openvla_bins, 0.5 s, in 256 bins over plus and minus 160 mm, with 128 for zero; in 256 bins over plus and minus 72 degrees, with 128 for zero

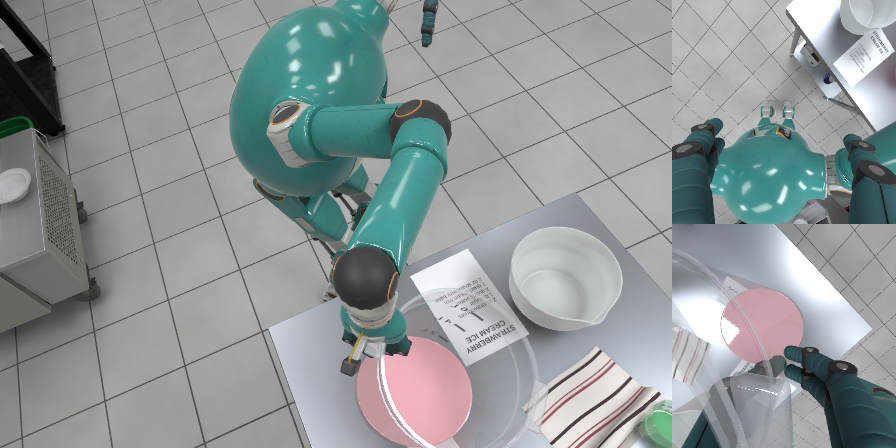R 65 184 779, 14 53 84, -91 -26 31, 0, tips 0 -6 145, 12 8 146, -12 7 146. L 179 -371 897, 12 54 84, -37 80 -46, 126, tips 0 75 145, 12 -74 147, -12 -74 147. Camera 990, -12 -54 -84

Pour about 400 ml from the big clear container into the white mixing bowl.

156 116 92 133 95 125 0 128 128 128 128 128 128 128 128 128 128 128 128 128 128 128 255 128 128 128 128 128 128 128 128 128
